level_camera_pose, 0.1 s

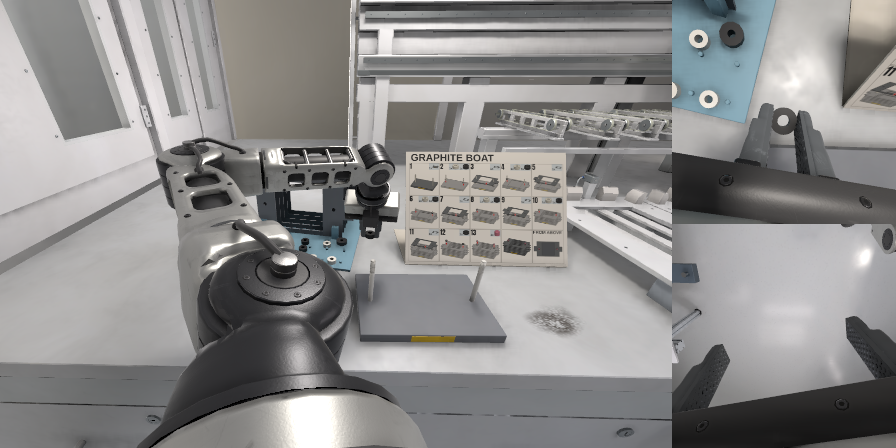R 243 237 -603, 0 100 0, -23 0 97, 110. L 83 322 570, 7 90 43, 99 0 -16, 21. Base. Head 77 28. Camera 1260, 0 47 88, 100 0 0
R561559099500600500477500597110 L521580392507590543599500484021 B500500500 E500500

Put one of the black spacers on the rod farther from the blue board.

L530574385509590543598500479000 E499500
